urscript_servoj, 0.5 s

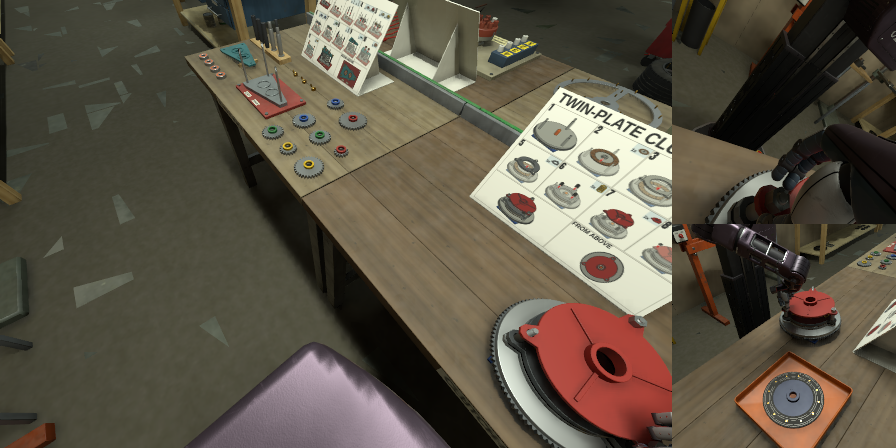R joints 107 51 -134 90 136 -81 -128, 396 -252 973, -1 1 -100, -85 53 1, 28, tips 12 19 104, 20 59 105, 5 60 105, -8 34 56, -18 33 50. Torso joints 721. Base. Head 50 55. Camera 97 52 1431, 37 44 -82, 77 -64 0
servoj([1.8701, 0.8887, -2.3354, 1.5767, 2.3711, -1.4097, -2.2305])
rq_move(167)
set_thumb([0.012, 0.019, 0.104])
set_index([0.020, 0.059, 0.105])
set_middle([0.005, 0.060, 0.105])
set_ring([-0.008, 0.034, 0.056])
set_little([-0.018, 0.033, 0.050])
set_torso([0.721])
set_base([0.000, 0.000, 0.0000])
set_head([0.8721, 0.9585])

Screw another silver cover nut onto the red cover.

servoj([1.8714, 0.8885, -2.3353, 1.5789, 2.3692, -1.4085, -2.2263])
rq_move(203)
set_thumb([0.013, 0.026, 0.104])
set_index([0.020, 0.051, 0.105])
set_middle([0.006, 0.058, 0.105])
set_ring([-0.008, 0.035, 0.056])
